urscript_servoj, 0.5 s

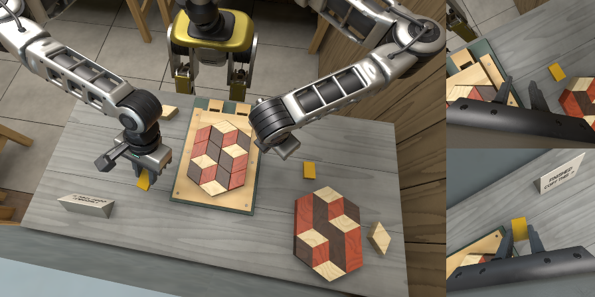R joints 99 13 -105 87 -104 80 -88, 524 -45 96, 36 -16 -92, -29 -96 5, 29. L joints 89 51 -93 107 -86 104 16, 380 258 89, -24 20 -95, 65 76 0, 35. Torso joints 413. Base. Camera 621 176 641, -34 -8 -94, -17 98 -2
servoj([1.7278, 0.2350, -1.8392, 1.5230, -1.8115, 1.4046, -1.5288]) # right
rq_move(188) # right
servoj([1.5563, 0.8972, -1.6182, 1.8671, -1.5095, 1.8237, 0.2718]) # left
rq_move(174) # left
set_torso([0.413])
set_base([0.000, 0.000, 0.0000])

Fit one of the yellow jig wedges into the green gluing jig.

servoj([1.6589, 0.0203, -1.7078, 0.9487, -1.4959, 1.6361, -1.2363]) # right
rq_move(255) # right
servoj([1.5154, 0.8169, -1.6450, 1.1522, -1.3973, 1.9874, 0.3137]) # left
set_base([0.000, 0.000, 0.0004])
